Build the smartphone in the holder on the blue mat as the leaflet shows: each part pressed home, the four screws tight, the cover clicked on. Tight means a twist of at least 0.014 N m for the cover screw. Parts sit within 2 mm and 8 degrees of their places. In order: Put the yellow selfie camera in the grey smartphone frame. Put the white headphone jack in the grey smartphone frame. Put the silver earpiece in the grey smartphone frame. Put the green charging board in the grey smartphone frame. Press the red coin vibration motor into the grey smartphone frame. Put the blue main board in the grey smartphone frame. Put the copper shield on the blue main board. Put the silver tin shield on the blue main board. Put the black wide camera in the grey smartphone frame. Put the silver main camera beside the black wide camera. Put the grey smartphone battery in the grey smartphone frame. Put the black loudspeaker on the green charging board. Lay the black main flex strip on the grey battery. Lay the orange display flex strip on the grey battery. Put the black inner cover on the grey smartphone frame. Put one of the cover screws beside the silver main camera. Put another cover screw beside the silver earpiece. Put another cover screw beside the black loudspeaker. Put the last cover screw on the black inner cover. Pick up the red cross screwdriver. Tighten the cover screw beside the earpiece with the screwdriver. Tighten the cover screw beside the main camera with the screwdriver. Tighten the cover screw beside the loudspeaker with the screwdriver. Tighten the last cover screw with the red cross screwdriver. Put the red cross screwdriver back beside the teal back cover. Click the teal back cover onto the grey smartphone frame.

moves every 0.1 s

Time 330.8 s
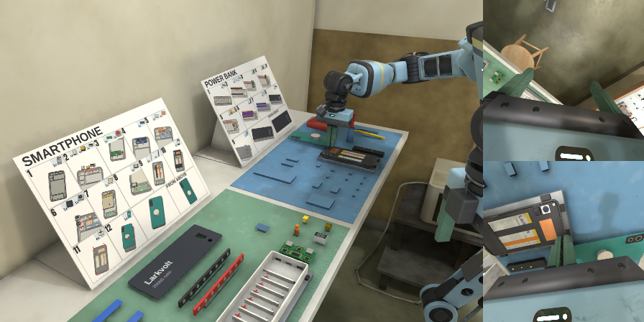C528 R577644549500600501414500551003e648586576 L578599353500600500507500400110e626558294

R501495499500500500509
R505493500
R510492500
R519494500
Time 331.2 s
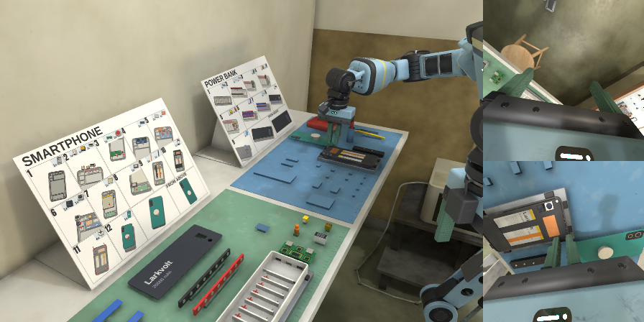C528 R579641549500600501414500551012e650584578 L578599353500600500507500400110e626558294

R527497501
R531500501
R533500501
R534500502
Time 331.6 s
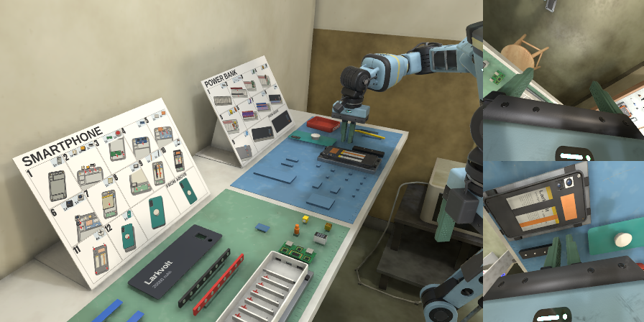C528 R592641549500600501414500551012e661577581 L578599353500600500507500400110e626558294

R533501502
R531503501499500500500
R527506501
R517511500
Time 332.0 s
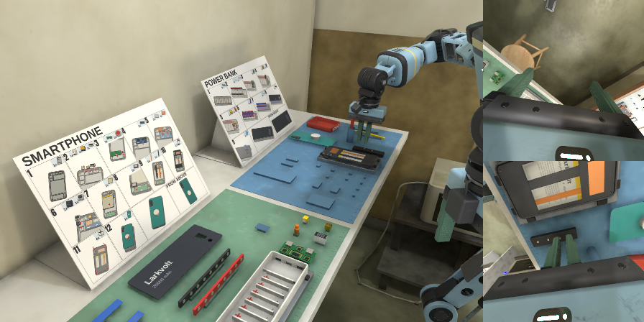C528 R605642550500600500414500551012e672566583 L578599353500600500507500400110e626558294

R507514500
R501512500
R500508500
hold
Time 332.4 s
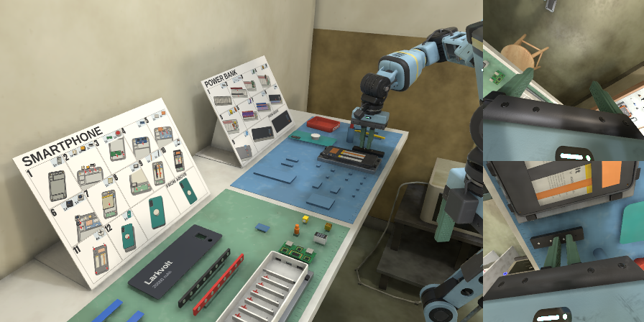C528 R607647549500600500414500551012e672567583 L578599353500600500507500400110e626558294

hold
hold
R499500501
hold
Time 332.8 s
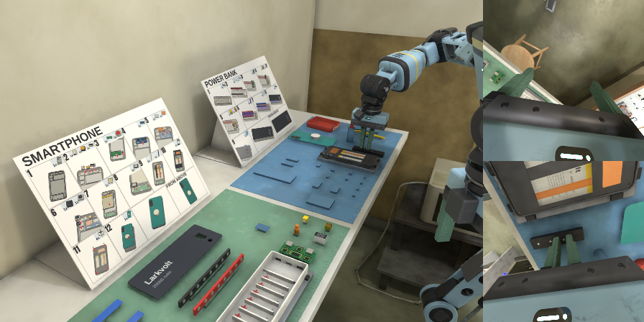C528 R607647550500600500414500551012e672567583 L578599353500600500507500400110e626558294

R499500500
R499500500
hold
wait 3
R500501500
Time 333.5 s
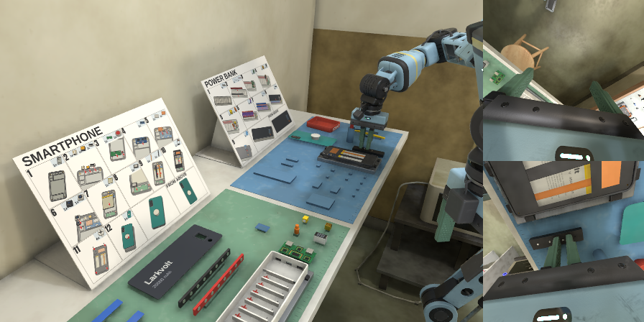C528 R606647550500600500414500551012e672567582 L578599353500600500507500400110e626558294

hold
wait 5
R501500500
hold
hold
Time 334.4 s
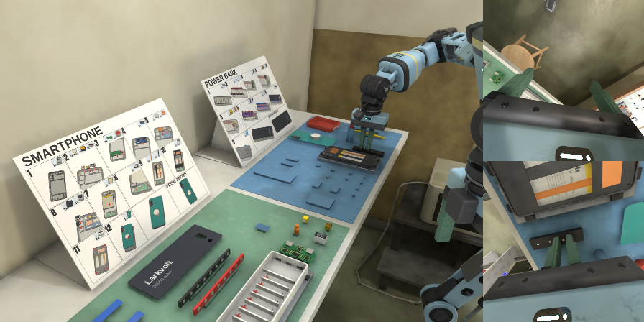C528 R607648550500600500414500551012e672567583 L578599353500600500507500400110e626558294

hold
R500500500500500500488
hold
hold
hold
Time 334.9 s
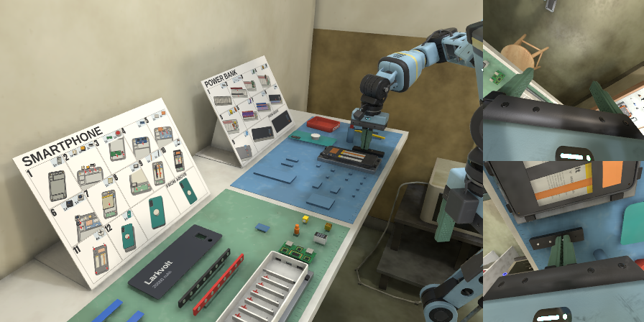C528 R607648550500600500414500551003e672567582 L578599353500600500507500400110e626558294

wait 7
R500499500
hold
R500498500
R500498500
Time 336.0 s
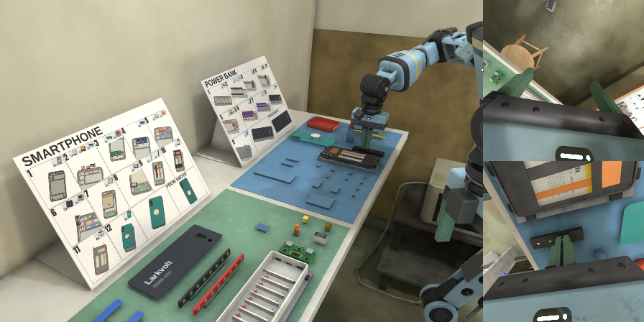C528 R607647550500600500414500551003e672567583 L578599353500600500507500400110e626558294

R500497500
R500496500
R500494499
R498490499
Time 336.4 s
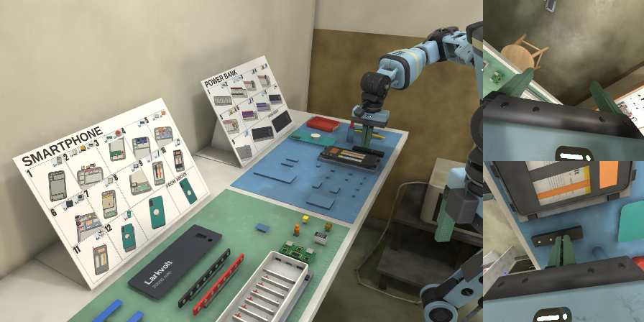C528 R607645549500600500414500551003e672566583 L578599353500600500507500400110e626558294

R493487500
R484490499
R476496498
R471500499
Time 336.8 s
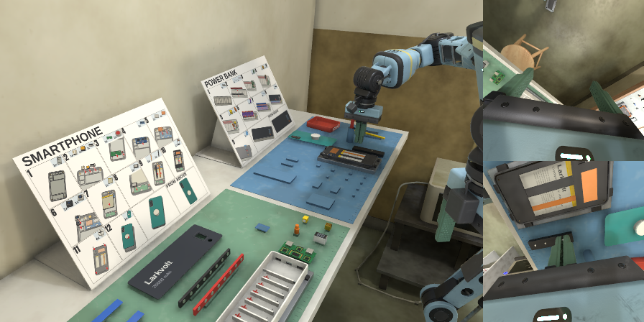C528 R599641549500600500414500551003e668570582 L578599353500600500507500400110e626558294

R470500499
R471500499
R470499500
R471499500
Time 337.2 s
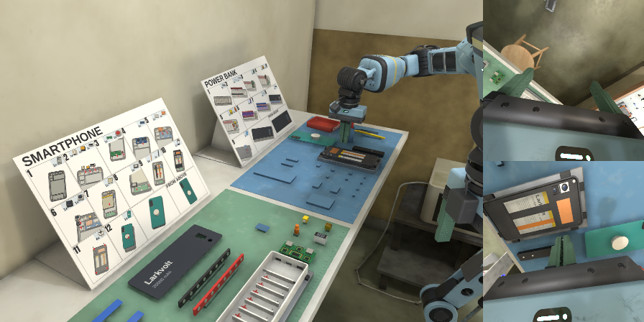C528 R586641549500600500414500551003e658580580 L578599353500600500507500400110e626558294

R472501500
R477504499
R485506498
R492506499
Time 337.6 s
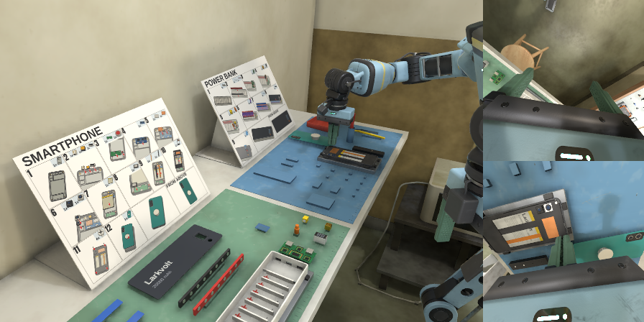C528 R577643548500600500414500551003e649586577 L578599353500600500507500400110e626558294

R497506500
hold
hold
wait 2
R501501501
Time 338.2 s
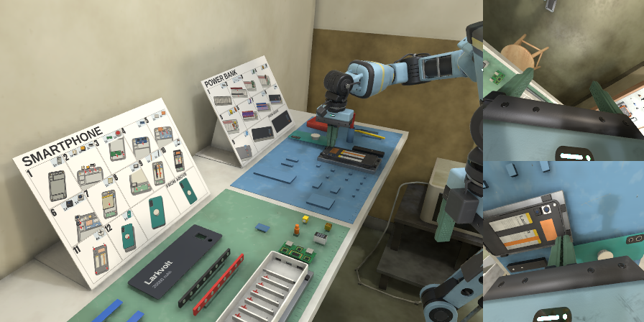C528 R577644549500600500414500551003e649587576 L578599353500600500507500400110e626558294

hold
hold
R500501500
hold
hold
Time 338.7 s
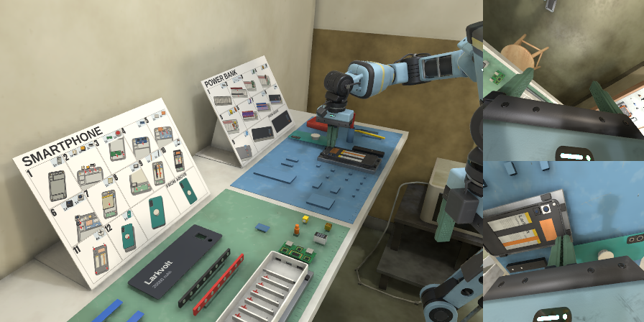C528 R577645549500600500414500551003e649587576 L578599353500600500507500400110e626558294

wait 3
R500501500
hold
hold
R500501500500500499514
R500501500500500499508
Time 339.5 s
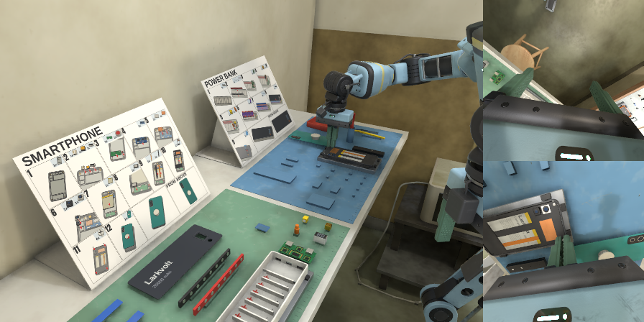C528 R577645549501600500414501551010e649587576 L578599353500600500507500400110e626558294

hold
hold
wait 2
R500497500
R500494500
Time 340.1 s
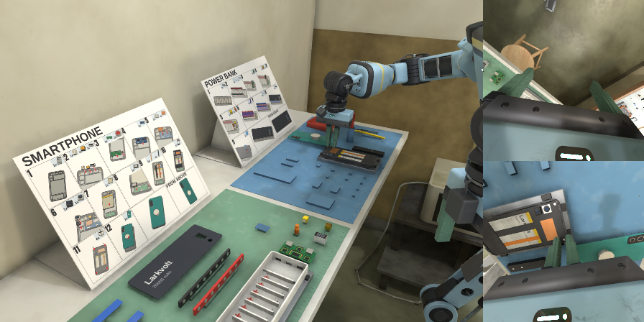C528 R577644549501600500414501551011e649587576 L578599353500600500507500400110e626558294

R503491500
R508490500
R517492499
R525497499
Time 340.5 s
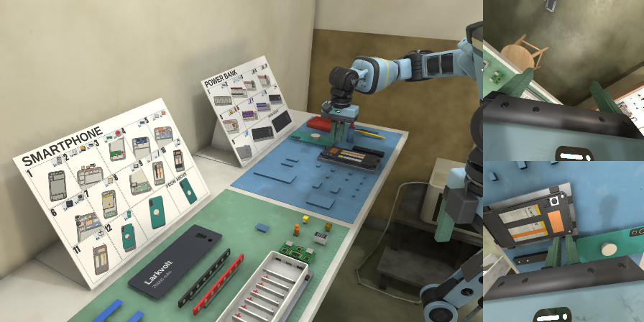C528 R582641548501600500414500551011e652584578 L578599353500600500507500400110e626558294

R530499498500500501500
R532499497
R533499497
R534500497
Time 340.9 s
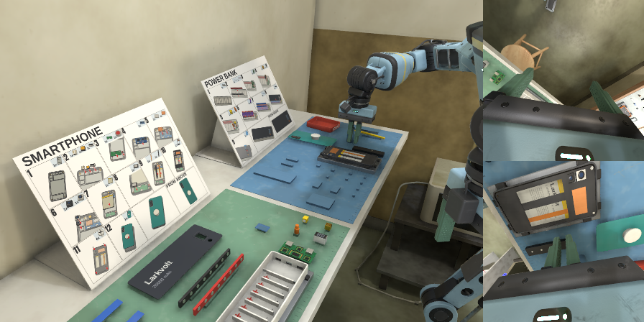C528 R596640547500600501414499551011e663576581 L578599353500600500507500400110e626558294

R533501498
R532502499
R529505498
R524509498
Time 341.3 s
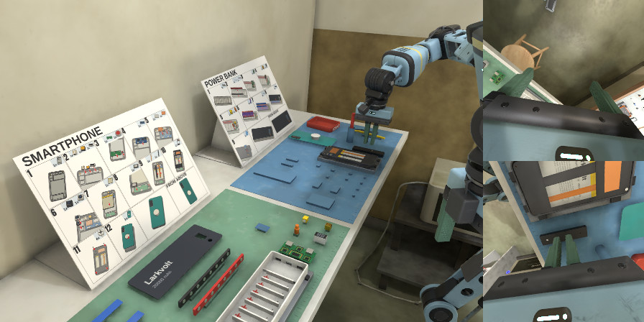C528 R610642546500600500414499551011e673565583 L578599353500600500507500400110e626558294

R514514499
R505515500
R501512500
R500508500
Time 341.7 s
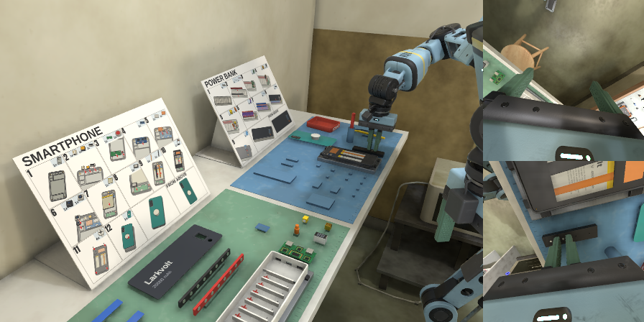C528 R612648546500600500414500551011e674564583 L578599353500600500507500400110e626558294

hold
hold
hold
R500500500500500500489
hold
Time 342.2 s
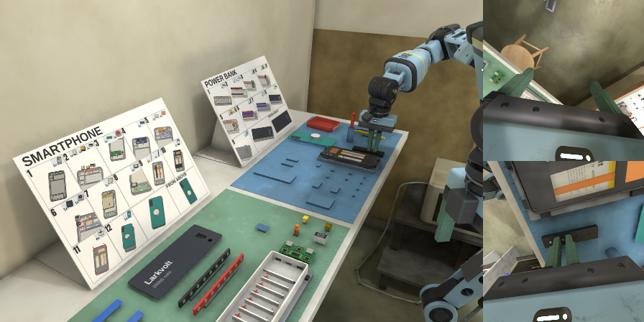C528 R612648546500600500414500551004e674565583 L578599353500600500507500400110e626558294

hold
hold
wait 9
R500499499
hold
